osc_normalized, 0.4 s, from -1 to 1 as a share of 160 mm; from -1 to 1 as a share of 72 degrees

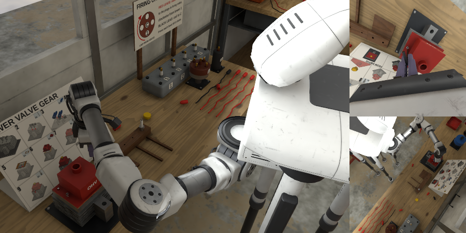R 675 68 211, 0 0 -100, -41 91 0, 4. Base. Camera 256 667 957, 20 -74 -64, -95 -30 5

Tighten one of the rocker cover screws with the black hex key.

[0.000, -0.001, 0.016, 0.002, 0.002, 0.670, 1.00, 0.000, 0.000, 0.000]
